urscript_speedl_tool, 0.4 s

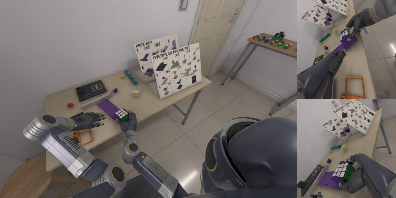R -152 557 345, -74 31 60, 66 11 75, 58, tips 15 15 124, 24 88 126, 6 87 125, -10 42 56, -22 42 51. L -315 553 253, -16 99 -2, -53 -11 -84, 29, tips 55 -104 74, 27 -143 97, 4 -153 102, -18 -145 97, -40 -123 85. Base. Camera 603, 0 75 66, 100 0 0

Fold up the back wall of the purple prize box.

speedl(in_tool([0.021, 0.029, -0.007, 0.15, 0.00, 0.46]), a=5) # right
rq_move(141) # right
set_thumb([0.000, 0.000, 0.000]) # right
set_index([0.000, 0.000, 0.000]) # right
set_middle([0.000, 0.000, 0.000]) # right
set_ring([0.001, 0.002, -0.002]) # right
set_little([0.000, 0.000, 0.000]) # right
speedl(in_tool([-0.179, -0.042, 0.052, 0.16, 0.24, 0.49]), a=5) # left
rq_move(177) # left
set_thumb([0.000, 0.000, 0.000]) # left
set_index([0.000, 0.000, 0.000]) # left
set_middle([0.000, 0.000, 0.000]) # left
set_ring([0.000, 0.000, 0.000]) # left
set_little([0.000, 0.000, 0.000]) # left
set_base([0.000, 0.000, 0.000])
